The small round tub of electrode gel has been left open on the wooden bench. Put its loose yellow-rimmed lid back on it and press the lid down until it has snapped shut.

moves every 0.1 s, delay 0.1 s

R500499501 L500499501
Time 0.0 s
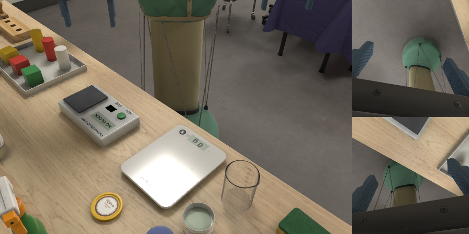C542 R441595449501600500400501500110e331574500 L576586456502600499400502500110e678575511

R501500497e503497496
R503501490499501500500e504490494
R505503478499502500500e509491488
R507506467499502500500e515501481
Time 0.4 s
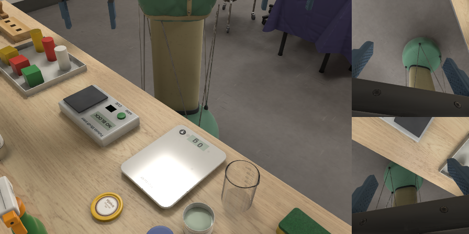C542 R441596446501600500400501501110e332572499 L576586456502600499400502500110e678575511

R509507457499502500500e520503476
R509510452498502500500 L499499501
R509509449498502500500
R508508450498502500500
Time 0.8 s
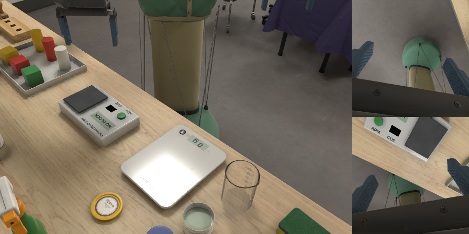C542 R445599428500600499400500504110e338572491 L576586456502600499400502500110e678575511

R510507449498503500500
R511508450498503500500
R513509449498502500500
R513510449498502500482
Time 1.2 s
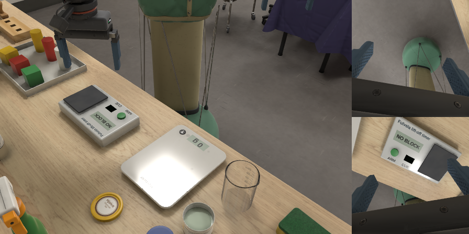C542 R450604404500600497400500508110e351574479 L576586456502600499400502500110e678575511

R514509449497503500500e534501473
R513508448497503500500
R512507448497503500500
R511510450
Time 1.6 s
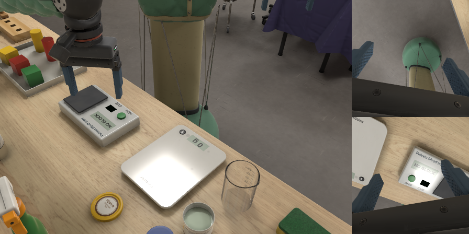C542 R455607385500600496401500511092e360574471 L576586456502600499400502500110e678575511

R511514451498502500500
R510520451498503500500
R509526453498503500500
R508531455497502500500
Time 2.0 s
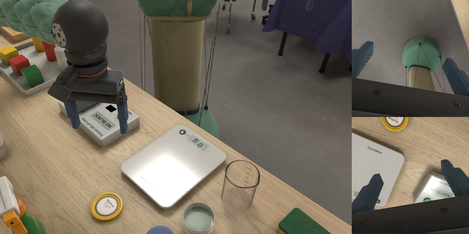C542 R459615364500600494401501515092e374575462 L576586456502600499400502500110e678575511

R506534463
R503536472498502500500
R501531482
R500523489
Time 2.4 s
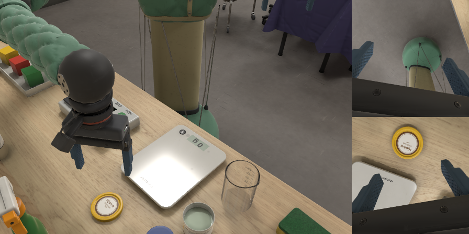C542 R462629350499600493401501517092e386580457 L576586456502600499400502500110e678575511

R500512495
R499505499
R499500501499500500500
hold
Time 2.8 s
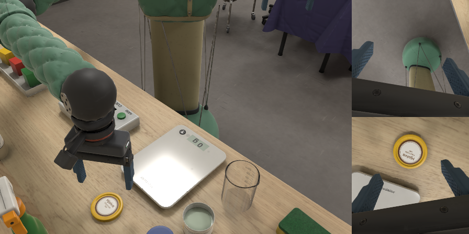C542 R462634348499600492401501517092e389583456 L576586456502600499400502500110e678575511

hold
hold
R499498502
R498497503
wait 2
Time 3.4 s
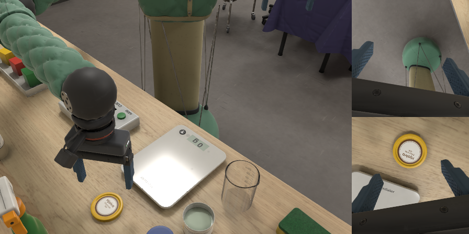C542 R462634348499600491402501517092e389583456 L576586456502600499400502500110e678575511

hold
R499507496
R498516492
R497525491
R497527493
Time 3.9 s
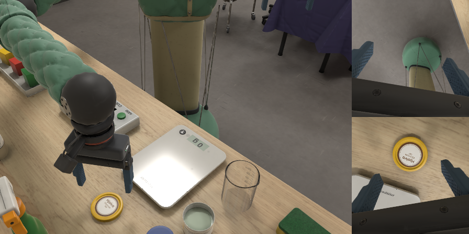C542 R462637346499600492401501517092e390584456 L576586456502600499400502500110e678575511

R497526496
R497522498
R497515499
R498509501
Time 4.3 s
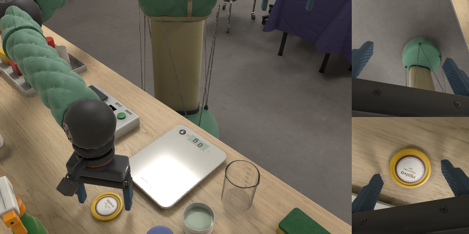C542 R461648344499600492401501517092e393589455 L576586456502600499400502500110e678575511

R498504501
R499501501
hold
R499499501500500500460
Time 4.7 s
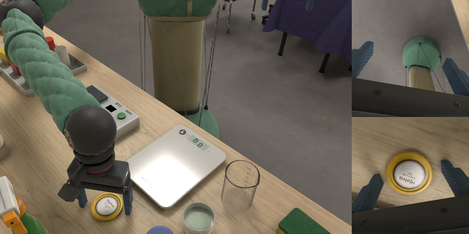C542 R460651343499600492401501517092e393590455 L576586456502600499400502500110e678575511

R499498501500500500460
R499498502500500500460
R500498502500500500460
R499498501500500500460
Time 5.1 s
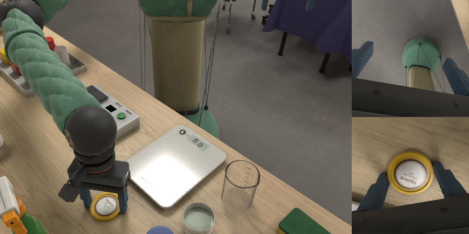C542 R460651344499600492401501517070e393590455 L576586456502600499400502500110e678575511

R499498501500500500490
R499499501500500500490
R499499501500500500490
hold
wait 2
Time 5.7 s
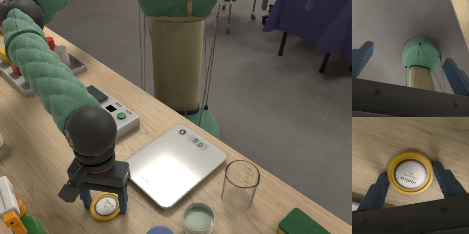C542 R460651343499600492401500517070e393590455 L576586456502600499400502500110e678575511

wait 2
R499492502
R499483502
R500469501
R504459500
R516456496
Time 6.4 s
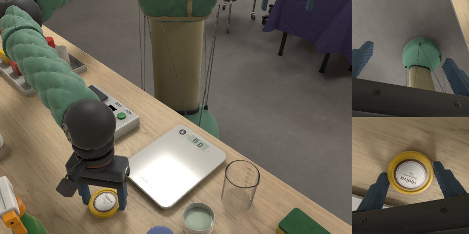C542 R460645343499600492401500517070e393587455 L576586456502600499400502500110e678575511

R528461493
R540473489
R546484487
R549495488
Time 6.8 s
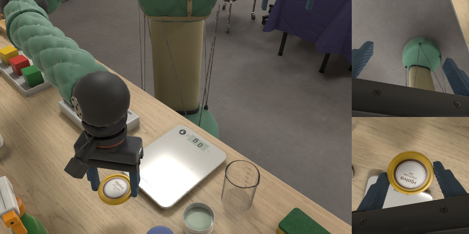C542 R471630340499600492401500517070e402579451 L576586456502600499400502500110e678575511

R548498488
R545501489
R539502490
R532502493
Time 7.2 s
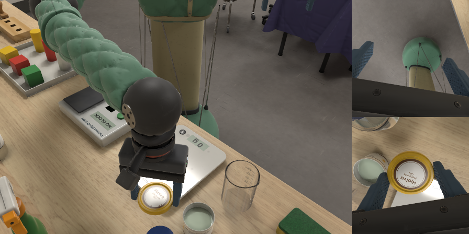C542 R493630334499600492402500517070e428577446 L576586456502600499400502500110e677575511

R528502495
R520502497
R513502498
R506501500
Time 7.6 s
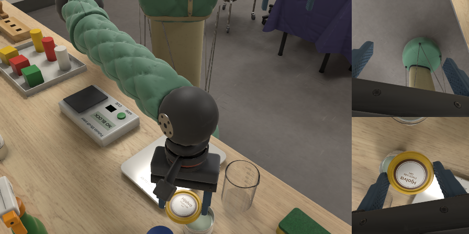C542 R504632331499600492402500517070e441577445 L576586456502600499400502500110e677575511

hold
hold
hold
R501502502500500495500
